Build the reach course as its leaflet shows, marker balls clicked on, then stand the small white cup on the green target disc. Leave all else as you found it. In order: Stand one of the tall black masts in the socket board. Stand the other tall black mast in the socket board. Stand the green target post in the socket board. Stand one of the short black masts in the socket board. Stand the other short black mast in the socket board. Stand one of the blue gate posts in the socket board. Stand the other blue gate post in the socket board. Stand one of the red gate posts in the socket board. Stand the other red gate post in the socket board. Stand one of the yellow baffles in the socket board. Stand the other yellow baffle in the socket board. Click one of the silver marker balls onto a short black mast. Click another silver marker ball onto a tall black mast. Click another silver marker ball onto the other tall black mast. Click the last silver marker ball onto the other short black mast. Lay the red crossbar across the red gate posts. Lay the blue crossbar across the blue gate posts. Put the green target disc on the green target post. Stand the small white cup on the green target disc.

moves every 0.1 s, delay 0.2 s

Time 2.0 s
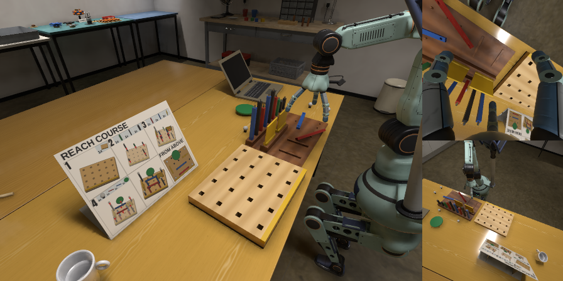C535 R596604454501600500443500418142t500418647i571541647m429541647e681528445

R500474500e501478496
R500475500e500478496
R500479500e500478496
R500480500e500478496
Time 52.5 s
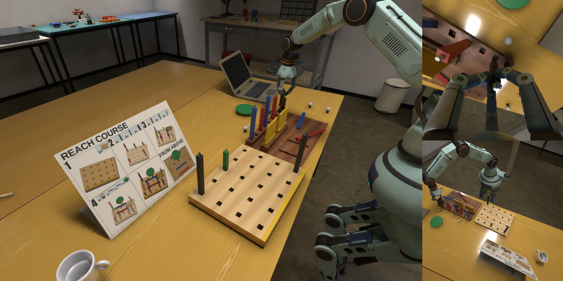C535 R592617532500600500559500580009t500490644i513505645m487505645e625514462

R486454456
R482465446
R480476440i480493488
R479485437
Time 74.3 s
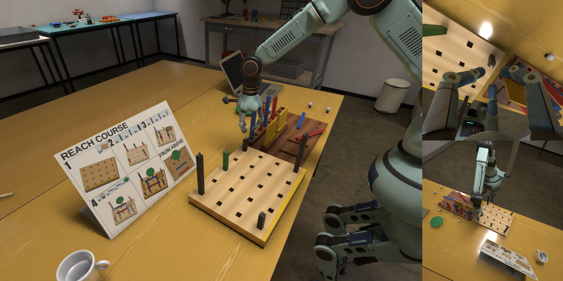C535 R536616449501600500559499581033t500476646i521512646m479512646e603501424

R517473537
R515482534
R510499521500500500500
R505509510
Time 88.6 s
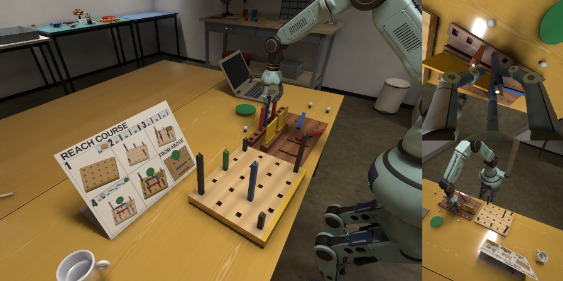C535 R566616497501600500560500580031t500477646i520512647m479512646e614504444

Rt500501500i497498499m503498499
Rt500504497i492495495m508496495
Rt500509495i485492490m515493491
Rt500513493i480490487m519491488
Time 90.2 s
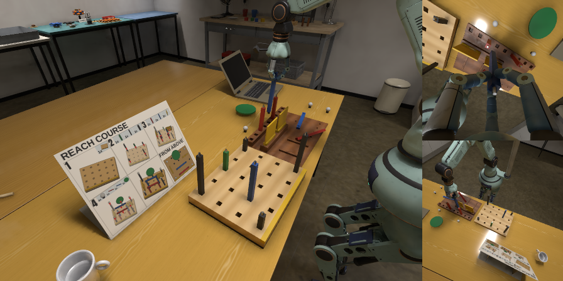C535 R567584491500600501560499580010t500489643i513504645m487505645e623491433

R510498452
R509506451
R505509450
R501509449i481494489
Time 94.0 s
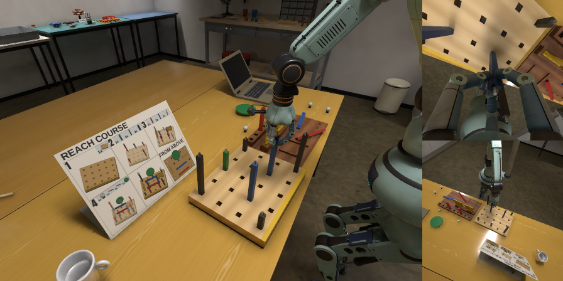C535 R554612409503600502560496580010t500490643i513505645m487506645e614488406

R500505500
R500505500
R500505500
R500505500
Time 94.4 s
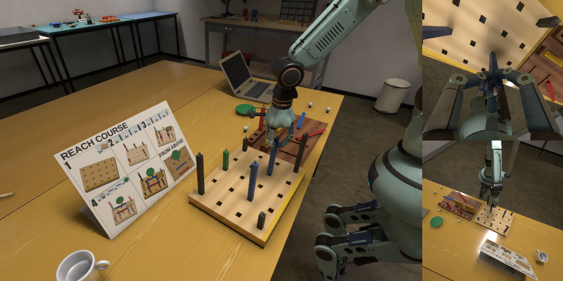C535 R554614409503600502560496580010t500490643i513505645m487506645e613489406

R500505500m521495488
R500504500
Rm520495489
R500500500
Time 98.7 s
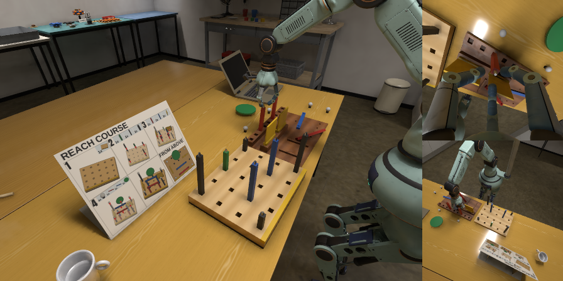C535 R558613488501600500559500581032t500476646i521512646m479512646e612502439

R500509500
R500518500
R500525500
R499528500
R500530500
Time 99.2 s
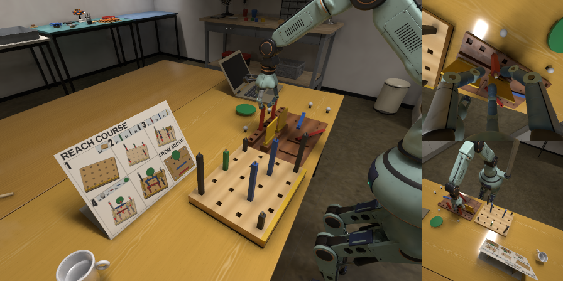C535 R558619488501600500559499581032t500476646i521512646m479512646e610505441

R500529500
R500525500
R500519500
R500510500500500500500
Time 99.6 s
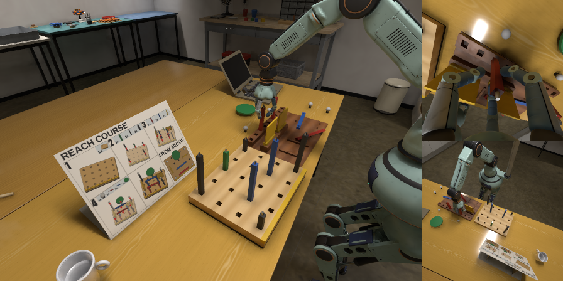C535 R558632488501600500559499581032t500476646i521512646m479512646e606512444

hold
hold
hold
Rt500512500i490494500m510495500
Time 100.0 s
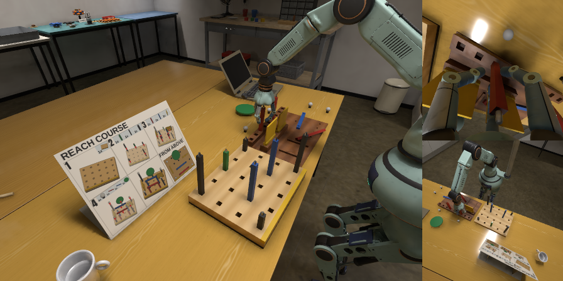C535 R558635488501600500559499581032t500476646i521512646m479512646e605513445

hold
Rt500508500i490494500m510495500
Rt500503498i494497497m505497497
Rt500507496i488494493m511494493
Rt500512493i482491488m517491489
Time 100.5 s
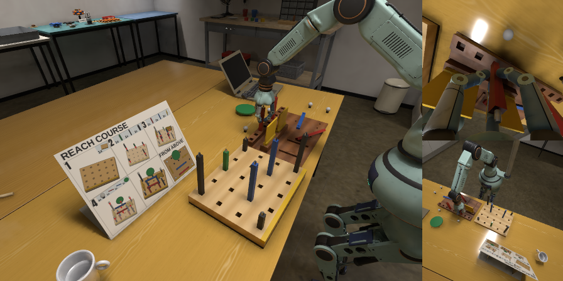C535 R558635488501600500559499581014t500487647i515507648m486508647e605513445

Rt500511494i481492488m518492489
Ri481492488m519492489
R500494500
R500484500m519493489
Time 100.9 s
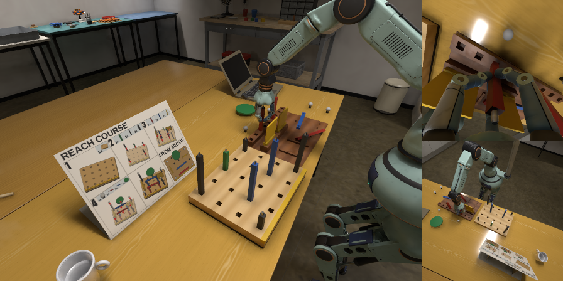C535 R558635488501600500559499581009t500491644i513505645m486505645e605513445

R499473496
R496463489
R491462478
R486471464
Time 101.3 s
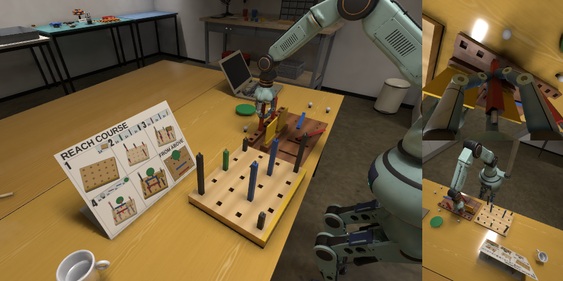C535 R558627486501600500559499581009t500491644i513505645m486505645e608506441

R482480455
R480486452
R480490451
R480492451
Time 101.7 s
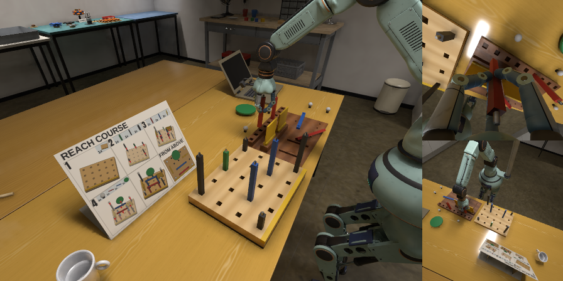C535 R552615473501600501559499581009t500491644i513505645m486505645e609500433

R481493450
R483493449t500508495i481494489m520494489
R487493448
R490493448
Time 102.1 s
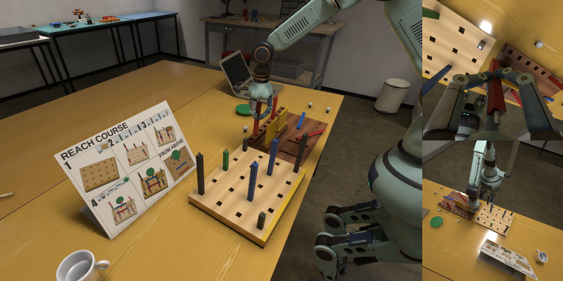C535 R543611448501600501559499581009t500491644i513505645m486505645e608496420

R492493448
R495493446
R498493446
R501493447
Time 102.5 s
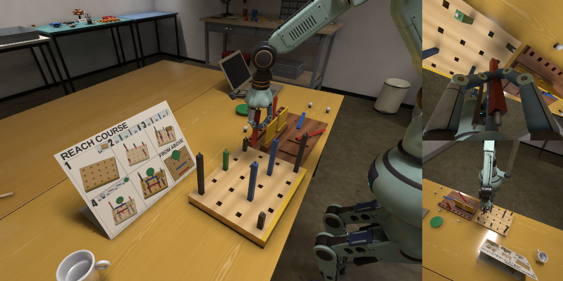C535 R539608425501600501559499581008t500491643i513505645m487505645e608493411

R504494447
R506494447
R508496447
R509499448
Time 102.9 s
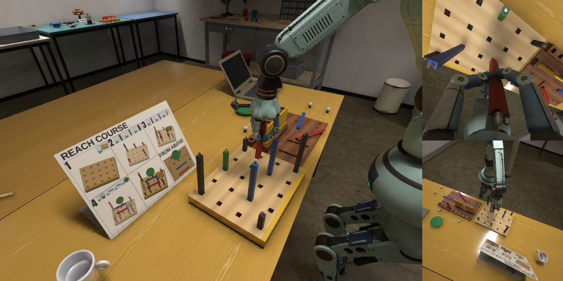C535 R540605401501600501559499581008t500491643i513505645m487505645e610490402

R509507449
R509517451500500499500
R507528460
R504538471
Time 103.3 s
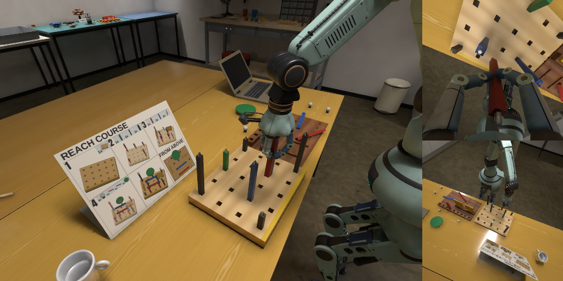C535 R545607378501600502559498581008t500491643i513505645m487505645e609490394

R503539483
R501532494
R500520499
R500508500t500507496i480495488m521494488
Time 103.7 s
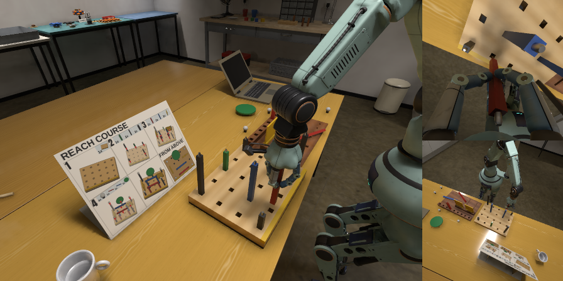C535 R547620367502600502559497581008t500491643i513505645m487505645e603496389

hold
hold
hold
hold
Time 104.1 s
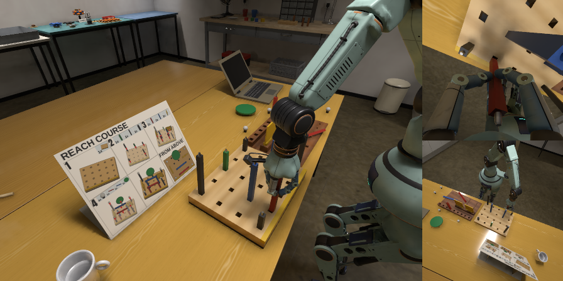C535 R547626367502600502559498581008t500491643i513505645m487505645e600498388

hold
Rt500507497i480495489m521495488
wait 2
R500501501m521494488
R499502501
R498502501
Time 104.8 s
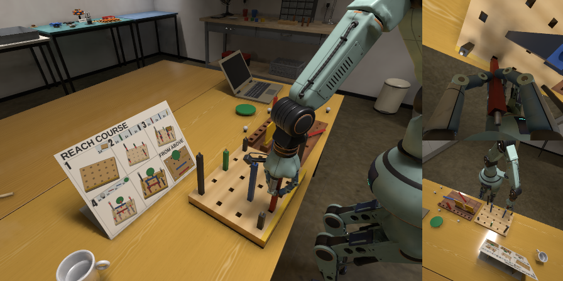C535 R547626367502600502559498581008t500492644i513505645m487506645e600498388

R498502501501501499500
R499503501
R500505500
R500505500
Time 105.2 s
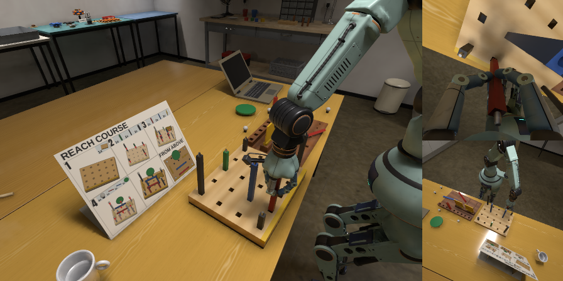C535 R546627368503600502559497580008t500492644i513505645m487506645e599499388

R500505500i479495488
R500505500
R500505500
R500505500t500506496m522494487
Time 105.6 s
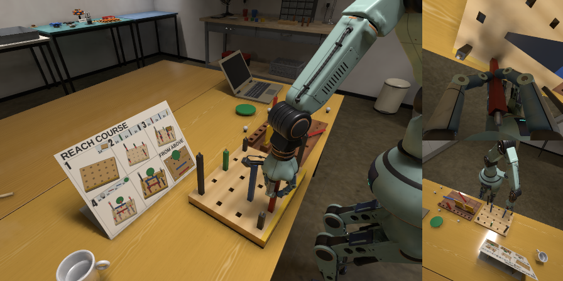C535 R546629368503600502559497580008t500492644i513506645m487506645e598500387

R500506500
R500506500
R500505500t500506497i479495489m521495488
R500504500
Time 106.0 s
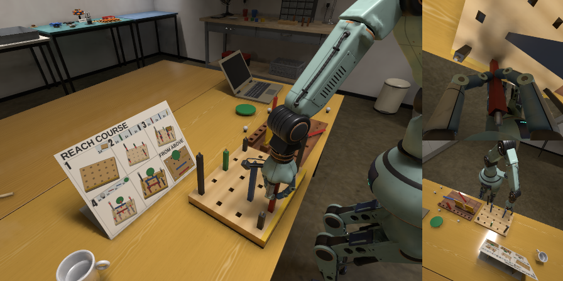C535 R546631368503600502559497580008t500492643i513506645m487506645e597502387

R500505500
R500505500i479495488m522494487
R500505500
R500505500
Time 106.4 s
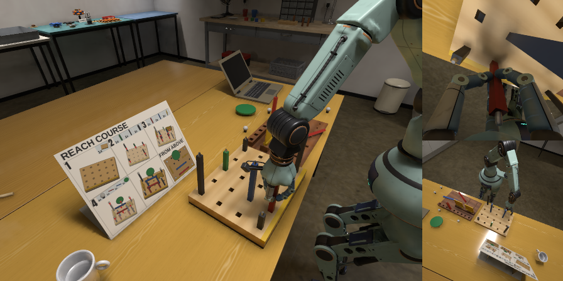C535 R546634368503600502559496580008t500492643i513506645m487506645e595503387

R500505500
R500504500
Rt500505497i479496489m521495488
R500500500
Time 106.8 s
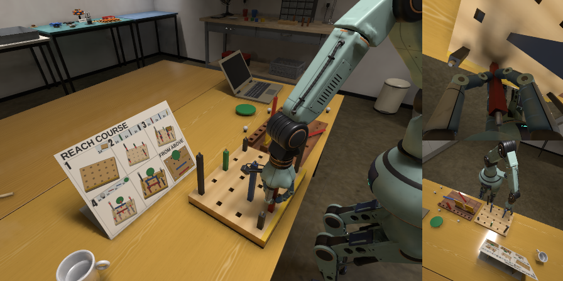C535 R546635368502600502559497580008t500492643i513506645m487506645e594504387

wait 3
Rm522495488
hold
Rt500503499i489497495m511497495
Rt500499500i499500500m500499500
Rt500498500i502501500m498501500
Rt500496500i503502500m497502500
Rt500489501i507505500m494505500
Rt500489502i507506501m492507501
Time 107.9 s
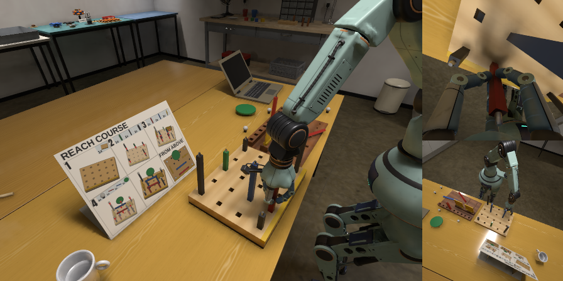C535 R546635368503600502559497580013t500489643i515507646m484506645e594504387

Rt500491502i505504501m496504501
Rt500495502
R500494500t500497501i500501500
R500485500
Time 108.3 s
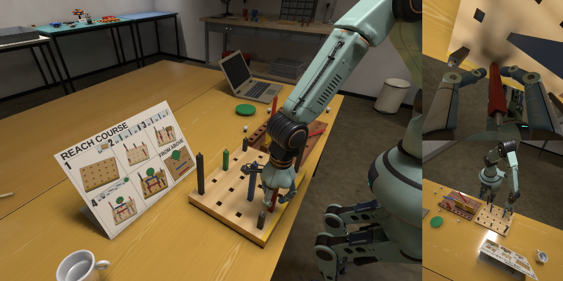C535 R546635368503600502559497580031t500478646i521512646m478512646e594504387

R501473500
R501460500t500499500m500501500
R501452502
R502451507
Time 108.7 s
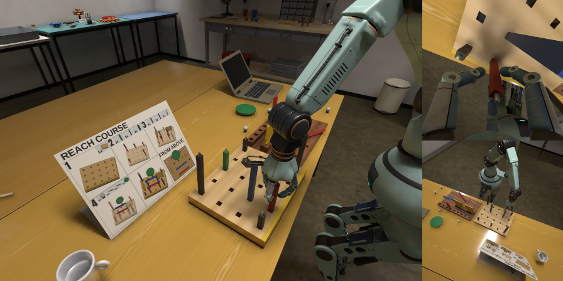C535 R546624368502600502559497580032t500476646i521512646m479512646e601498388

R504456518
R507466533
R510476543
R511485549500500500500
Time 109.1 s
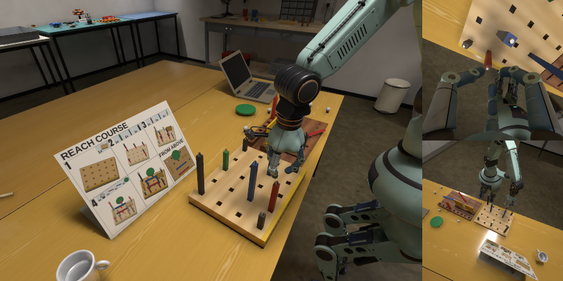C535 R547606373502600502559497580033t500475646i521512646m479512646e610490392

R512491551
R511494550
R511497551
R512499551
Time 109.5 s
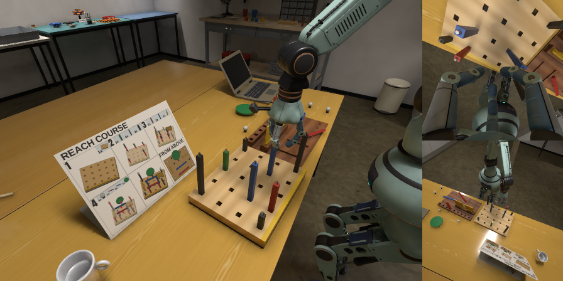C535 R552600395502600501559498580033t500475646i521512646m479512646e619485401

R512500551
R512500551500499500500
R512502552
R512503551501500500500
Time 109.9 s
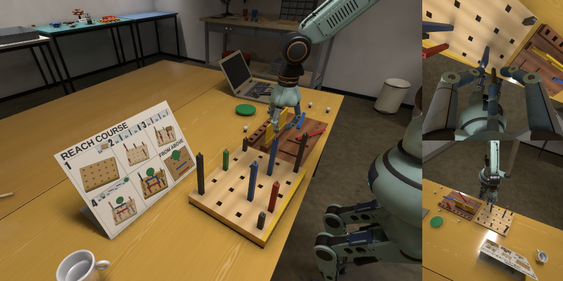C535 R557600417502600501559498581033t500475646i521512646m479512646e624483407

R511504550
R511504551
R512504551
R512504551
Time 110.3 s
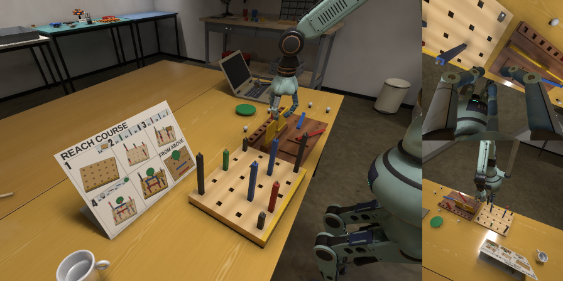C535 R563601443501600500559499581033t500475646i521512646m479513646e625484416

R512505551
R512505551501500501500
R512505551
R511505550
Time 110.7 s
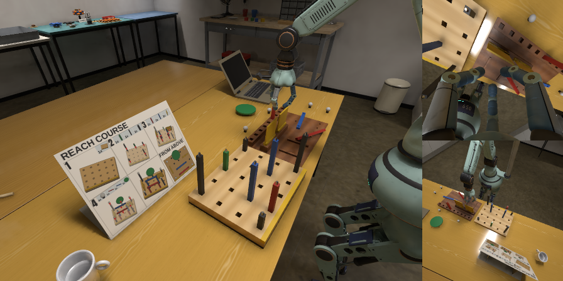C535 R567603463501600500559499581033t500475646i521512646m479513646e624486422

R511505550
R512506551500500500500
R512506551
R512507550
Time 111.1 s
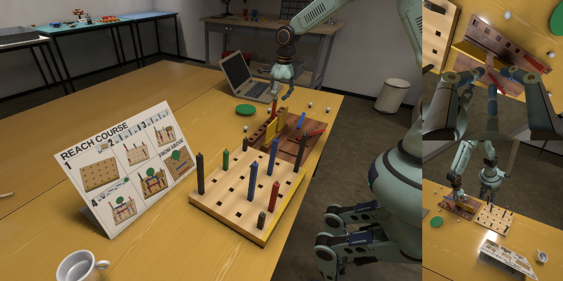C535 R572605485500600500559500581033t500475646i521512646m479512646e622491432

R512508549
R511509548
R508511538
R505514522
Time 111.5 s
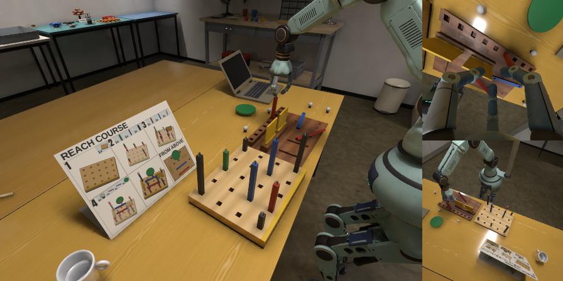C535 R577609510500600499559500581033t500475646i521512646m479512646e620503448

R502513510
hold
hold
hold
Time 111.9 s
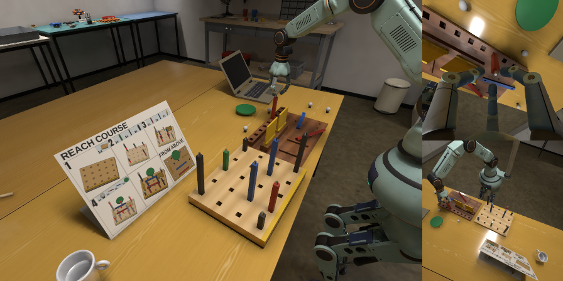C535 R579614516500600500559500581033t500475646i521512646m479513646e620507453

R500500500
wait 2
R500509500
R500519500
R500525500
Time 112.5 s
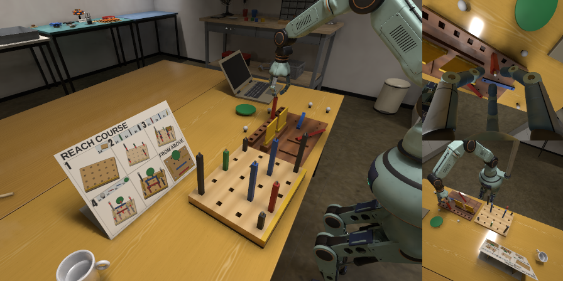C535 R579614516500600500559500581033t500475646i521512646m479513646e619508453

R500528500
R500530500
R500530500
R500526500
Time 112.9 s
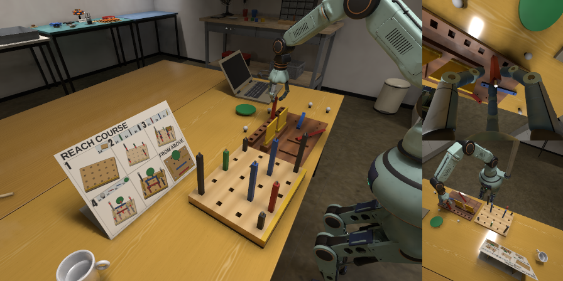C535 R579624516500600500559500581033t500475646i521512646m479513646e618512456

R500519500500500500500
R500511499
hold
R500500500
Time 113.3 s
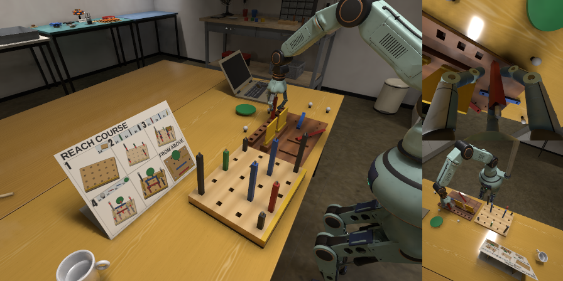C535 R579635516501600500559500581033t500475646i521512646m479513646e615518459

hold
Rt500505500i495497500m504497500
Rt500511500i490494500m510494500
Rt500511500i490494500
Rt500501499i498498499m502499499
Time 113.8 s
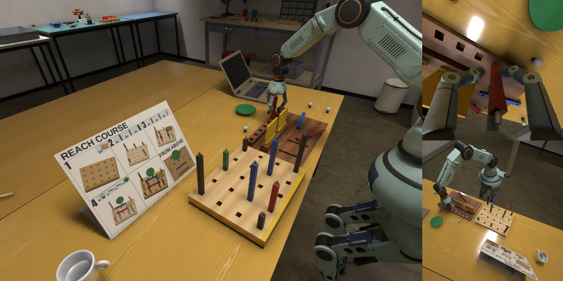C535 R579636516500600500559500581028t500478646i519511646m480511646e615518459

Rt500504497i492496495m508496495
Rt500509495i485493491m515492491
Rt500514493i481490488m519490488
Rt500510495
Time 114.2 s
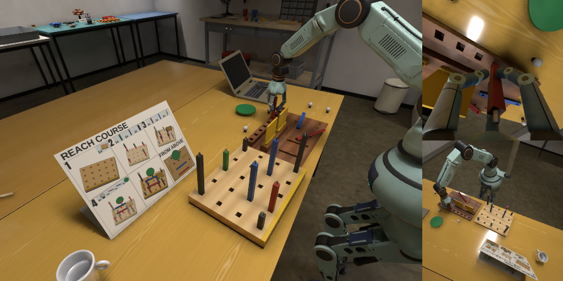C535 R579636516500600500559500581014t500486644i514506645m486507645e615518459

R500498500t500508496
R500490500m518493490
R500479499i482493490
R500465497
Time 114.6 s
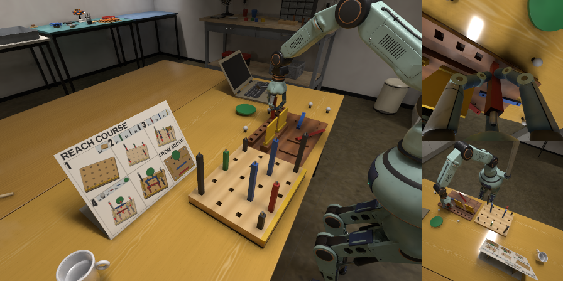C535 R579635516500600500559500581009t500490643i513504645m486505645e615518459

R500455493
R499454483
R497458472
R496465463
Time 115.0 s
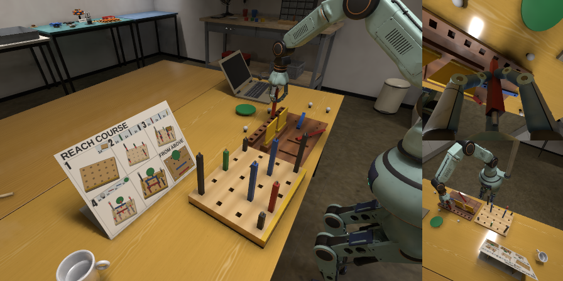C535 R579621515500600500559500581009t500490643i513504645m486505645e618510454

R496471457i481494490
R495476453
R495480451
R495484450
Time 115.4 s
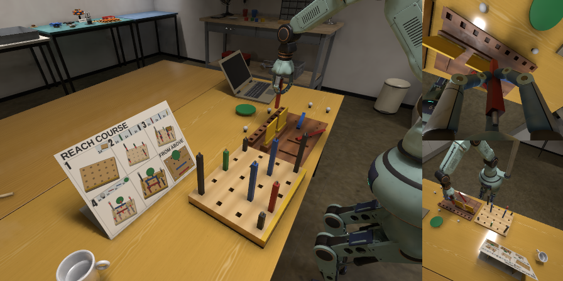C535 R577604497500600501559500581009t500490643i513504645m486505645e624493437

R495486449
R495488448
R494490448
R494491448
